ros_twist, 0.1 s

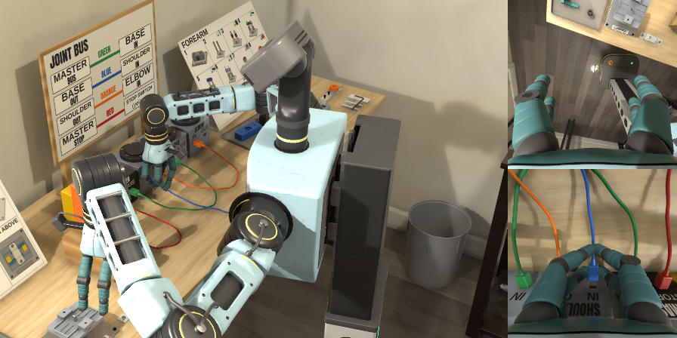R 466 -335 52, -4 1 -100, 27 96 0, 0, tips 18 -2 131, 19 7 132, -19 14 130, -19 -12 130. L 303 329 312, 0 0 -100, 0 -100 0, 112, tips 19 66 131, 19 -66 131, -19 -66 131, -19 66 131. Base. Camera -185 1251 1221, 20 -81 -55, -97 -25 2

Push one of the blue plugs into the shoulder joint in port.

right_twist: {linear: {x: 0.025, y: -0.011, z: -0.007}, angular: {x: 0.00, y: 0.00, z: 0.00}}
right_gripper: {position: 0.000}
right_thumb: {thumb_x: 0.000, thumb_y: 0.000, thumb_z: 0.000}
right_index: {index_x: 0.000, index_y: 0.000, index_z: 0.000}
right_middle: {middle_x: 0.000, middle_y: 0.000, middle_z: 0.000}
right_ring: {ring_x: 0.000, ring_y: 0.000, ring_z: 0.000}
left_twist: {linear: {x: 0.000, y: 0.000, z: 0.000}, angular: {x: 0.00, y: 0.00, z: 0.00}}
left_gripper: {position: 0.112}
left_thumb: {thumb_x: 0.000, thumb_y: 0.000, thumb_z: 0.000}
left_index: {index_x: 0.000, index_y: 0.000, index_z: 0.000}
left_middle: {middle_x: 0.000, middle_y: 0.000, middle_z: 0.000}
left_ring: {ring_x: 0.000, ring_y: 0.000, ring_z: 0.000}
cmd_vel: {linear: {x: 0.000, y: 0.000}, angular: {z: 0.00}}
